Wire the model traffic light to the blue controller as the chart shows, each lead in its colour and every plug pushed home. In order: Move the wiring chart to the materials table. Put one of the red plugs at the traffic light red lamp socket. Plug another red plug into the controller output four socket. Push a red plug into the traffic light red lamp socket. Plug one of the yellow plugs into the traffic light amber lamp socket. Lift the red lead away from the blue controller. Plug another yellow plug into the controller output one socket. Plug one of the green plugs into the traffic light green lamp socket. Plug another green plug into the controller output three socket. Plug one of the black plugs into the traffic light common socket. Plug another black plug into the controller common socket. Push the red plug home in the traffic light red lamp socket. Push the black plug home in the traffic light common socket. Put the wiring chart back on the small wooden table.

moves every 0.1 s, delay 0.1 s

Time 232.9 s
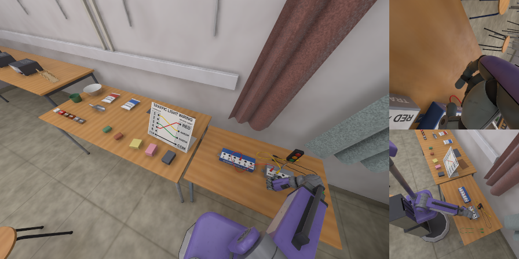C549 R622713324480565574427541445011t517527604i518569605m506536587r492531578l482532570e632658289 E523549

R483503503493487487500
R483504505493486487500
R483504505493486487500
R484504506494486488500
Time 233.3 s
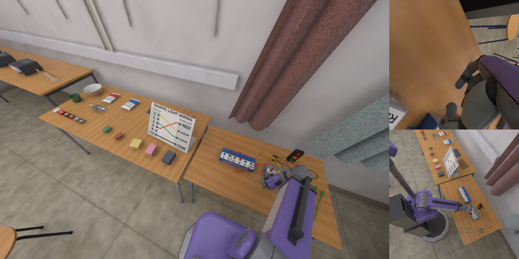C549 R615715325480575563447546429011t517527604i518569605m506536587r492531578l482532570e621655297 E523549

R484504506494487488500
R484505507494487488500
R484505507493486487500
R485505507493486487500
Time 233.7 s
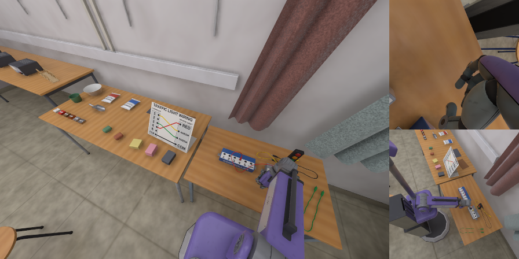C549 R609717328482583553469547417011t517527604i518569605m506536587r492531578l482532570e610653305 E523549

R486505507494486488500
R485505507494486488500
R485505506494486488500
R485505506494486487500
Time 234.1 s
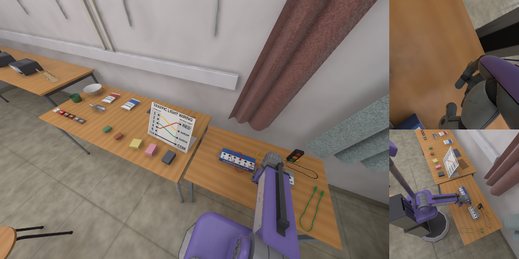C549 R603719330487590543493542410011t517527604i518569605m506536587r492531578l482532570e598654312 E523549

R485506506495486487500
R484506506495486487500
R484506506495486488500
R485505506495486487500
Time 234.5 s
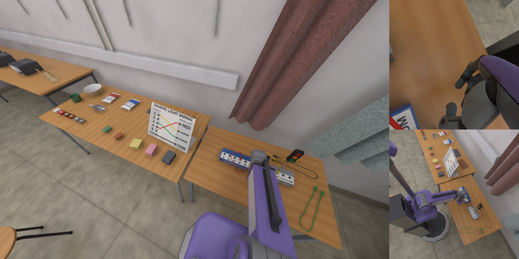C549 R598722332496594534517535408011t517527604i518569605m506536587r492531578l482532570e585656317 E523549

R485505506495486487500
R485506506495486487500
R485506507495486487500
R486506509495486487500
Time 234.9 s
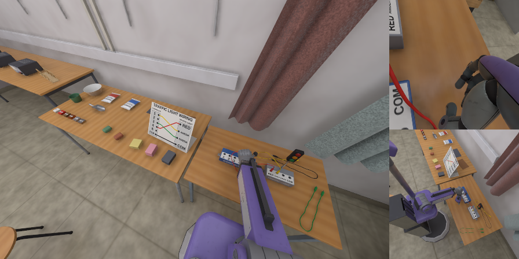C549 R592724335507596528540523411011t517527604i518569605m506536587r492531578l482532570e572660321 E523549

R487506510496486487500
R487506512496486487500
R488505513496487488500
R491504512496489490500
